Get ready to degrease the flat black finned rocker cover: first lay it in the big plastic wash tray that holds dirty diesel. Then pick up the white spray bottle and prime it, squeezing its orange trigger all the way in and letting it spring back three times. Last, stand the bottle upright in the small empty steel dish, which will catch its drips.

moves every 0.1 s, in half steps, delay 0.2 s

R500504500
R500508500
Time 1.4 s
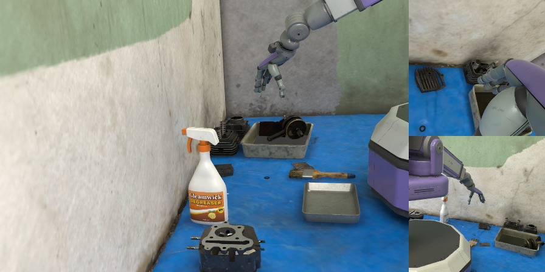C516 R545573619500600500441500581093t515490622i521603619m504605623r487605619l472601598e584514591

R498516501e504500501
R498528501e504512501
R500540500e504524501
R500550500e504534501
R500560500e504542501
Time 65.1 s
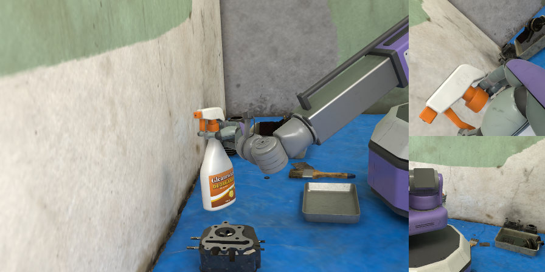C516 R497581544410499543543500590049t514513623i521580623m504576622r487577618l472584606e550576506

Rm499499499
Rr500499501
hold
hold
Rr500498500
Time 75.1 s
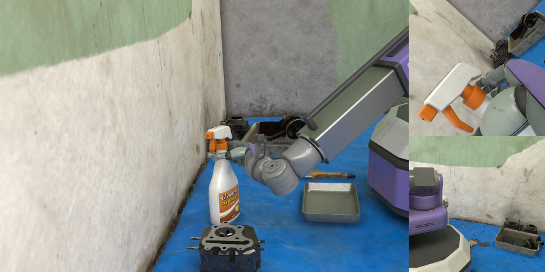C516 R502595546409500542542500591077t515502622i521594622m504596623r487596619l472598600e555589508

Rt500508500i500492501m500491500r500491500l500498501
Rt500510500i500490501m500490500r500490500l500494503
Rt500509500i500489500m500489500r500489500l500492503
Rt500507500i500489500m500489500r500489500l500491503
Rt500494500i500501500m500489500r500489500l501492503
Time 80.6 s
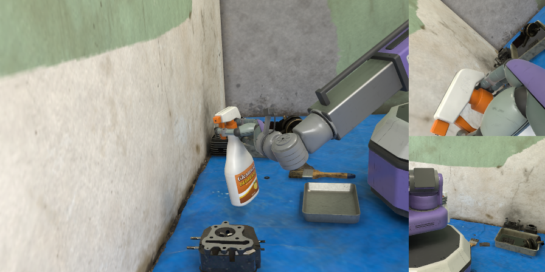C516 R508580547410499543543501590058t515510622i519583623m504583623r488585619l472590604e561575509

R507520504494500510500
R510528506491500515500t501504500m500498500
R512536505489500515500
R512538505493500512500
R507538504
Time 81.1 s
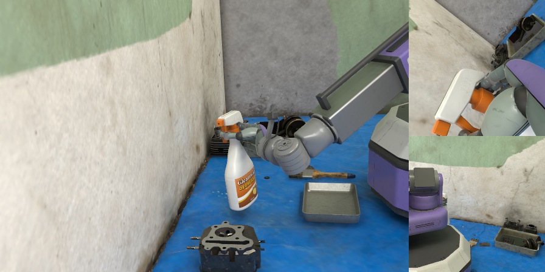C516 R510585548410493543542510590057t513511622i519583623m504583623r488586619l472596601e563580510

R501534504498500501500t501502500i501499500m500499500r500499500
R498526501t500501500m500499500
R498520501t500499500i500501500m500501500r500501500
R500520500l499501500
R500518500l499500500
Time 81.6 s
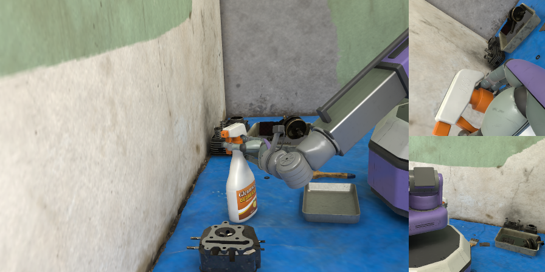C516 R511592549410490543541514590057t513510622i520583623m504583623r488586619l473597601e563586510

R498516499500500500500m500501500l498500500
R498514499t499498500i500503500m500503500r500502500l498501499
Rt499497500i500504500m500504500r500503500l497502499
Rm500503500r500503500
Rt500499500i500501500r499502500l496502499
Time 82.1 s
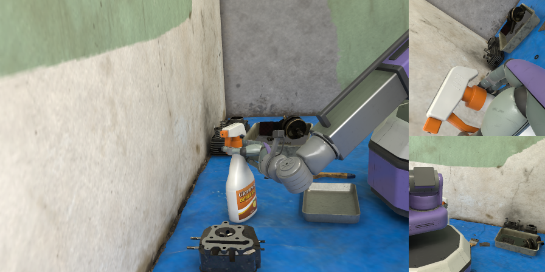C516 R511594549410490543542513590063t513508622i519586623m504585623r488589619l474599599e563588510

Rt500502500i500499500l496500500
Rt500501500l496500500
R500506500499500498500i499500500m500501500r500501500l497501500
R502508499501498496500i499500500l498496502
R504508501502498493500t501496500i500505499m500505500r500503500l498499500
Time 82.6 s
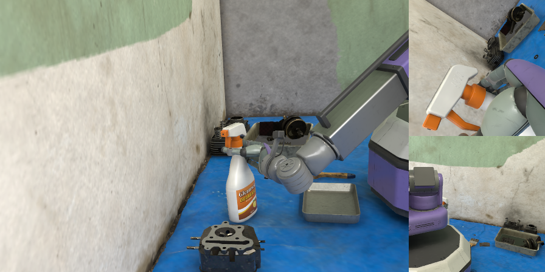C516 R511594549410490543542513590065t512507622i519588622m504587623r488592619l472602598e563588510

R507508502505498488500t502499500i501502500m500502500r499500500l498498501
R511506503507500486500t502496500i502504500m500504500r500502500l498501499
R512504505509500485500t501499500i502499500m499500500r500499500l500497502
R509504504505500488500t501496500i502501500m500503500r500502500l501499501
R503504503504498493500t501494500i501504499m500505500r500505500l502500500
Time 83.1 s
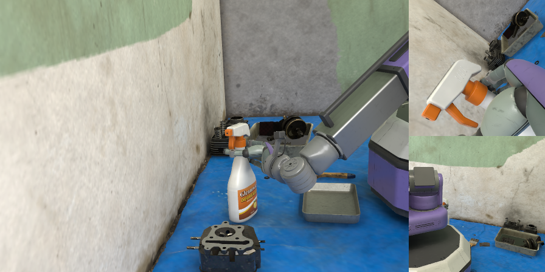C516 R513595549409497542542505591073t514504622i520594622m504592623r487594619l470602598e566588511

R501504502i500504499r500504500
R501504502499500498500
R500504500
Rm500501500
hold
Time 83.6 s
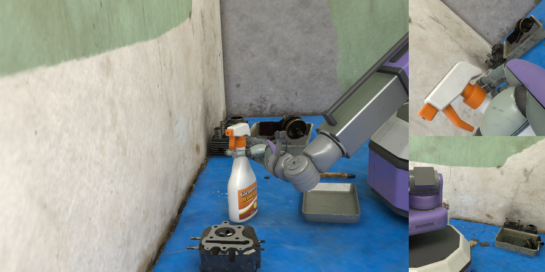C516 R514596550409500541541501591083t515498622i521597621m504596623r487598619l472601598e567587512

Rt500501500i500499501m500499500r500499500
R501504502502500499500m500499500l500500501
R502504501t500502500i500498501m500498500r500498500
R502504501502502499500t500501500m500499500l500498501
R502504499502502499500r500498500l500499500
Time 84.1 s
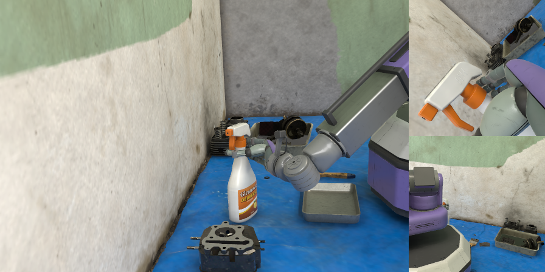C516 R514596550409500541541501591082t515499622i521596621m504596623r487597619l472601598e568588512

Rt500504500i500497501m500497500r500495500l500498501
Rt500507500i500494501m500493500r500492500l500497502
Rt500510500i500491501m500490500r500490500l500494503
Rt500510500i500490501m500489500r500489500l500494503
Rt500508500i500490500m500489500r500489500l500494503
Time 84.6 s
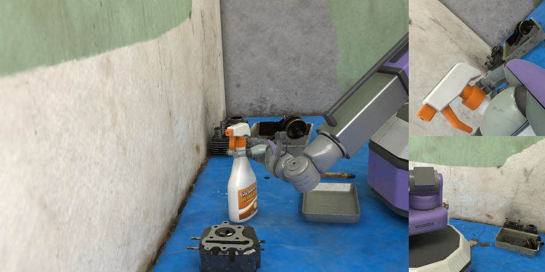C516 R515596550409500542542500591071t515504622i521590622m504591623r488590619l472598600e567588512

Ri500489500m500489500r500489500l500495502
Rt500494500i500501500m500489500r500500501l500493502
Rt500499500i500499500m500501500r500499500l500492503
Rt500507500i500498500m500502499r500499500l500491503
Rt500512499i500494500m500499499l501491502
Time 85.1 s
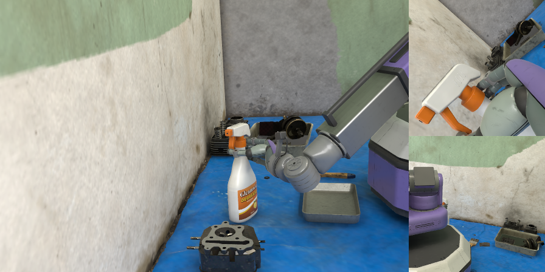C516 R515596550409500542542499591058t515506622i521582623m504577624r487580620l472588604e568588512

Rt500511499i500494500l500501500
Rt500513498i499490499m500493499r500497500l501500500
Ri499489499l500501500
Rt501511498m500493499r500497500
Rt502509499r500496499
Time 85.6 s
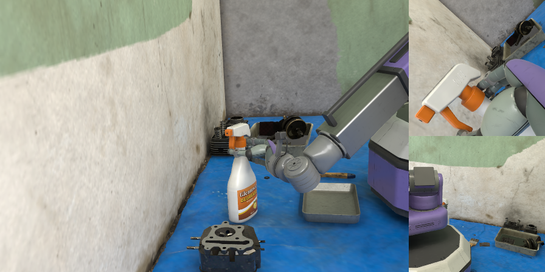C516 R515596550409500542542499591051t514513622i521579623m504577623r487579620l473584606e567588512

hold
hold
R498494501
R498482501
R504462501t504510498m500497499l500499500
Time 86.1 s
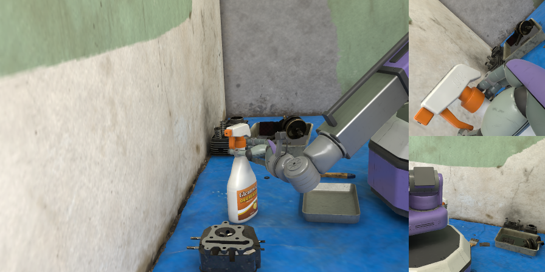C516 R515596550409500542542499591048t514513622i521577623m504575623r487577619l472584606e568588512

R513446501t507510499r500498500
R523438500
R527446501i501492500l500503499
R521464503
R515480502m500498500l500505499
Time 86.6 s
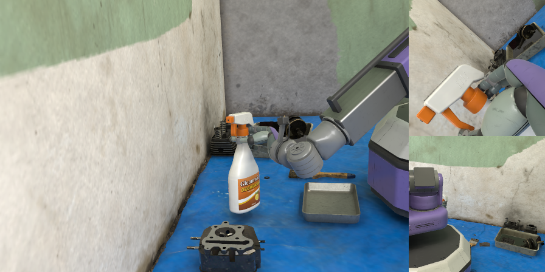C516 R518584550409500542542500591047t514513622i520577623m504574622r487576619l473583606e572576513

Rt504511498l500505499
hold
hold
hold
Rt505513497i501490499m500497499l500499500
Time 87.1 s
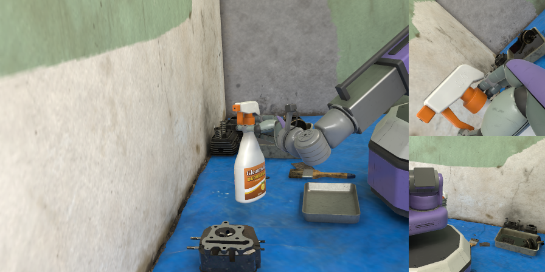C516 R521580550409500542542500591047t514513622i520578623m504574623r487576619l473590604e574574513

Rt506523495i501485498m500494499r500497500
Rt506528493i501482497m500493498r500496500
Rt506528493i500479497m500490498l499503499
R500500500t506526492i500479496m500489497r500496500l499504499
Rt506526492i500479496r500496500l500504499
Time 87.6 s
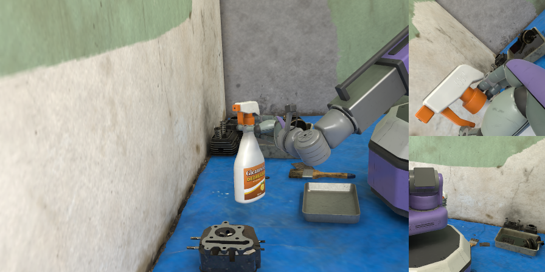C516 R521580550409500542542500591039t514520621i521575623m504571622r487573619l473589604e574574513

Rt507527491m501492498
Rr500496499l500499500
R500504500t504515497i500490499m500496499r500498500l500499500
Rt499500500i499500500m499500500r500501500
Ri500501500m499501500l500501500
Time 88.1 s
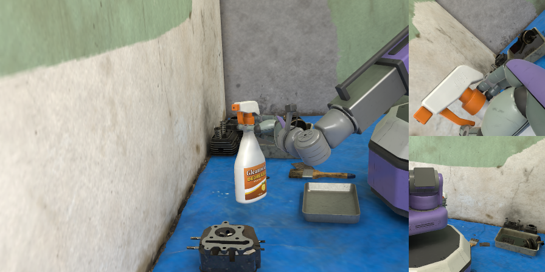C516 R521580550409500542542500591038t514518621i521573623m504569622r487571619l472593603e574574513

R498502501t501501500r500501500l500500501
Rt502503499i501499500m500499499r500500499l500501500
Rm501499499r500499500l500502499
Rt504501499i501501500m501502499r501502500l500504498
hold
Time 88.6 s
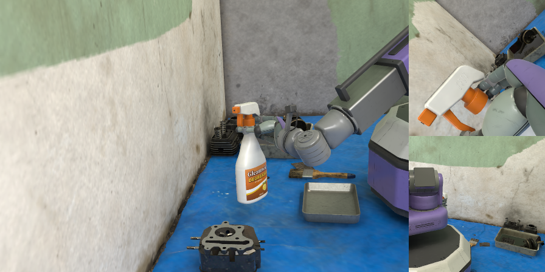C516 R521580550409500542542500591049t511512623i520579623m503574623r487576619l472593603e574574513

Rt505502498l500501499
Rt505504498m500499499r500499499l500499500
Rt504506499i501498500m501500500l500498501
Rt503505500r500499500l500496502
Rt502504500l500493503
